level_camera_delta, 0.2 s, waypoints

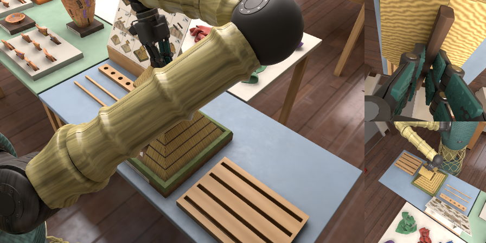R -51 569 782, 29 91 -30, 74 -1 68, 13. Base. Camera 877, 0 72 70, 100 0 0

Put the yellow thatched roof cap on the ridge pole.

R497539499500494501494 B500500500
